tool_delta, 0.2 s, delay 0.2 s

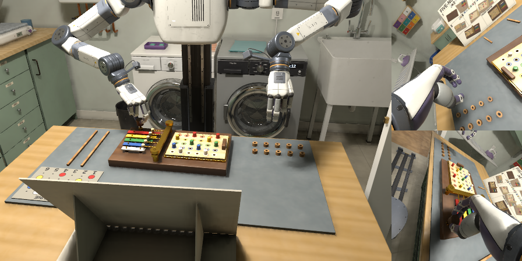R -221 553 1111, 1 100 0, 78 0 -63, 20, tips 15 29 124, 24 64 125, 6 65 125, -10 43 56, -22 42 51. L 233 467 945, 0 100 0, 14 0 99, 24, tips 15 -28 124, 24 -67 126, 6 -66 126, -10 -40 66, -21 -39 60. Base. Camera 1490, -1 48 88, 100 2 0

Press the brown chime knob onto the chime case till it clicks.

R499499502500500500485t503529488i498485495m499485494r500499500l501500500 L500500500t500500500i500500500m500499500r500500499l500500499 B500500500
